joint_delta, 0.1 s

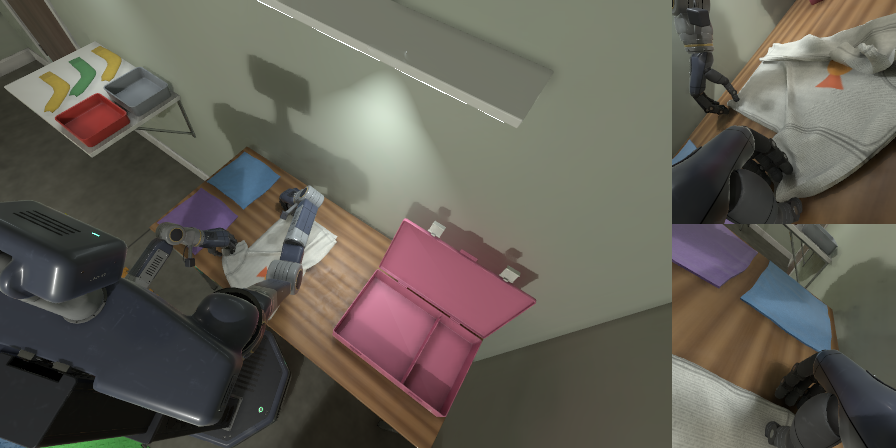R joints 3 46 -9 36 43 -63 -68, 632 -98 17, 2 2 -100, 51 86 3, 26, tips 15 26 125, 21 67 126, 4 67 125, -12 68 121, -27 70 110. L joints 9 -6 -16 102 27 -69 -49, 386 67 15, 2 -2 -100, -61 79 -3, 26, tips 15 -26 124, 21 -68 125, 4 -67 125, -13 -68 121, -28 -70 109. Torso joints 605. Base. Camera -12 -410 1161, 49 9 -87, 27 -96 6

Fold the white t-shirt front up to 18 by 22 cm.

R500500501495501503496494t499505500i500495500m500495500r500496500l500496500 L500501500498499500501496t500496500i500504500m500503500r500504500l500504500 B500500500
